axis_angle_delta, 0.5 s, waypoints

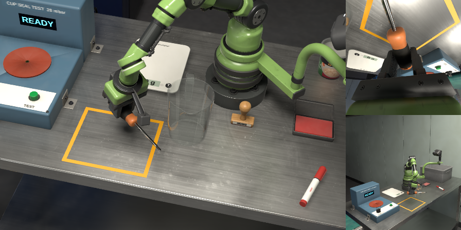R 375 3 117, 1 -26 -97, 100 8 -1, 31. Camera 869 899 1125, -41 -57 -71, -84 55 5

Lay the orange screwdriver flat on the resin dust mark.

position: 2.2 -5.8 -7.2; rotation: -0.05 -0.44 -0.90 1.5; gripper: 0.0
